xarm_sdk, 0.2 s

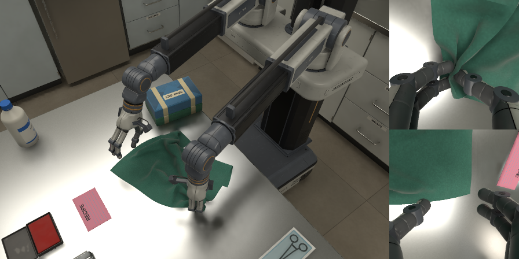R 793 83 949, 39 14 -91, 85 33 41, 61, tips 0 -40 145, 12 38 146, -12 38 147. L 693 353 895, 0 0 -100, -72 -69 0, 0, tips 0 8 143, 12 -8 144, -12 -8 144. Camera 963 734 1810, -36 -53 -77, -82 57 0
right.set_servo_cartesian([792.9, 82.8, 948.8, 155.8, 0.6, 110.7])
right.set_gripper_position(409)
right.move_thumb(0.0, -39.5, 145.3)
right.move_index(11.5, 38.3, 146.4)
right.move_middle(-11.5, 38.2, 146.8)
left.set_servo_cartesian([692.7, 352.9, 894.7, -180.0, 0.0, -46.1])
left.set_gripper_position(0)
left.move_thumb(0.0, 8.2, 142.7)
left.move_index(11.5, -8.5, 144.2)
left.move_middle(-11.5, -7.7, 144.0)

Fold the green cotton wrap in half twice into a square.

right.set_servo_cartesian([793.1, 83.0, 948.7, 155.8, 0.6, 110.7])
right.set_gripper_position(413)
right.move_thumb(0.0, -39.0, 145.4)
right.move_index(11.5, 37.7, 146.5)
right.move_middle(-11.5, 37.8, 146.8)
left.set_servo_cartesian([691.8, 352.7, 894.3, -180.2, 0.1, -46.1])
left.move_thumb(0.0, 0.6, 139.8)
left.move_index(11.5, -2.4, 142.4)
left.move_middle(-11.5, -2.4, 142.1)
